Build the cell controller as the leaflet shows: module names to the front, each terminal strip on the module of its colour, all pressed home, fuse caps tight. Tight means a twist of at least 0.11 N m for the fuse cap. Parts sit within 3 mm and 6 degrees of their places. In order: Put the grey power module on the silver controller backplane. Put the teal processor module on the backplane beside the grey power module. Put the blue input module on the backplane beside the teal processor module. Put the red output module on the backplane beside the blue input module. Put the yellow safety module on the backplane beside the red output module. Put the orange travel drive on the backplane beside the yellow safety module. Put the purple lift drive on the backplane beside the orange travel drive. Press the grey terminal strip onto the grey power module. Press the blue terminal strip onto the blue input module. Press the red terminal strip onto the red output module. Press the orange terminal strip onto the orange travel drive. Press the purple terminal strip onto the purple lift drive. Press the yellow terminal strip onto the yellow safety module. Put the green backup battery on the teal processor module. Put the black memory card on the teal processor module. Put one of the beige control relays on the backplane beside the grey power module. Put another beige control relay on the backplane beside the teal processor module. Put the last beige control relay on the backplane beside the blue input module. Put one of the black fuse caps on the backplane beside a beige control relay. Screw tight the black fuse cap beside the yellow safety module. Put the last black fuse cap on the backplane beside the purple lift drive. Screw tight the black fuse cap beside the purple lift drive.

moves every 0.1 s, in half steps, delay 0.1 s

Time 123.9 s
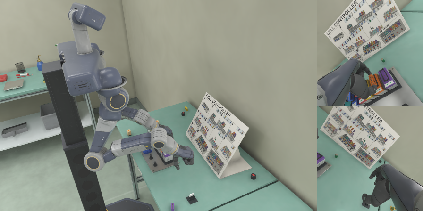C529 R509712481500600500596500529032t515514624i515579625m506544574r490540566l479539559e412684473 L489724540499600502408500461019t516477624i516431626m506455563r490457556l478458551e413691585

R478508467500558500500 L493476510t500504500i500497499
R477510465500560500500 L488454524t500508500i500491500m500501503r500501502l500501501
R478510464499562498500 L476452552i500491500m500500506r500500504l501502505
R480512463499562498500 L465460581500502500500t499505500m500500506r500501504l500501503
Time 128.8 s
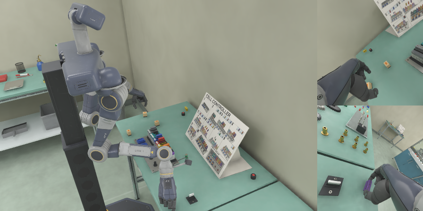C529 R493741451500600500501500400016t515525624i516569625m506544570r490540562l479539556e414686490 L450711632500600500405500470032t515486624i515421626m506457574r490460566l478461559e383687568

Rm500500497r500500497l500500498
Rm500500497l500500498
Rm500500497r500501497l500500498
R498488501
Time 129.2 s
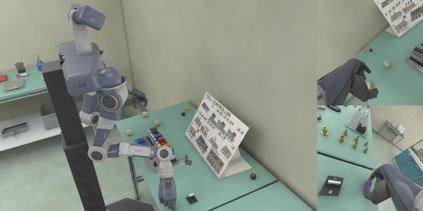C529 R493741451500600500501500400016t515525624i516568625m506544566r490540559l479540553e414686490 L450711632500600500405500470032t515486624i515421626m506457574r490460566l478461559e383687568

R499466508m500500497r500501498l500501498
R499450528500490500500
R499446553500468500500
R498450571500450500500m500501499r499501499l500501499
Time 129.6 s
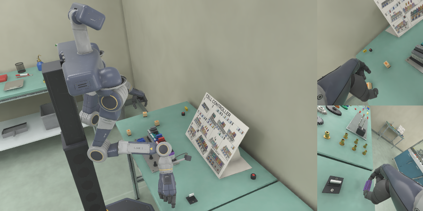C529 R493733455500600500508500400016t515525624i516568625m506544563r490541557l479541551e411684488 L450711632500600500405500470032t515486624i515421626m506457574r490460566l478461559e383687568

R498458581500440500500e448474466
R497464584500434500500
R497468587500434500500
R497472587500434500500
